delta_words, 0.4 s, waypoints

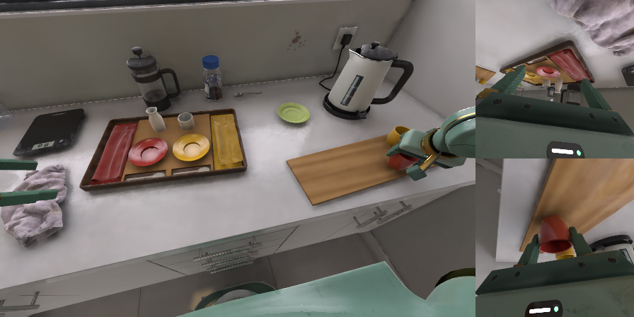R 485 396 314, 27 87 42, -84 0 55, 56. L -431 322 195, 39 77 51, -79 0 61, 109. Base. Head -12 52. Camera 453, 0 79 62, 100 0 0

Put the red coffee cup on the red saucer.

R left 3 up 18 near 2 close 10 L right 0 B500500500 E500500
